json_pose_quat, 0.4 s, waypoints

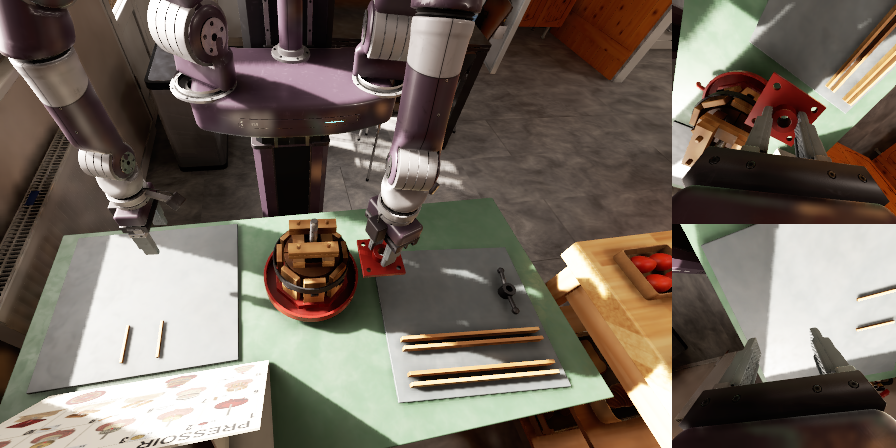R 245 -341 130, 0 0 -100, 100 -9 0, 70. L 411 126 225, 1 1 -100, 94 33 1, 33. Base. Camera 724 -72 760, -58 18 -80, 18 98 9
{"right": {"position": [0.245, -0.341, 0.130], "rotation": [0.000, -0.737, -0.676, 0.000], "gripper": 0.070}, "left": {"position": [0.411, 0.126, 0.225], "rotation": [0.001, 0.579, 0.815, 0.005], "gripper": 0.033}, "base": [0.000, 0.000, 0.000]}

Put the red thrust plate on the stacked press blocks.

{"right": {"position": [0.245, -0.341, 0.129]}, "left": {"position": [0.356, 0.026, 0.304], "rotation": [0.002, 0.591, 0.807, 0.004], "gripper": 0.023}}
